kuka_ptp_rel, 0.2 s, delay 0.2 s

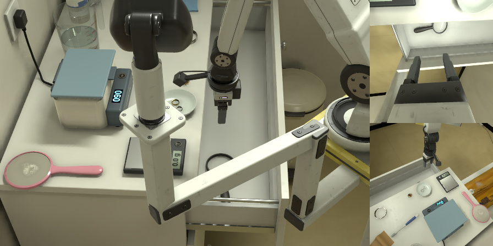R joints -16 33 133 -24 10 -12, 423 75 295, 10 -4 -99, 77 -63 10, 46. Camera -299 753 1239, 56 -44 -71, -65 -76 -4

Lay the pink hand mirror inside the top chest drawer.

PTP_REL {A1 -4.81, A2 1.84, A3 -4.70, A4 4.05, A5 2.39, A6 1.28}
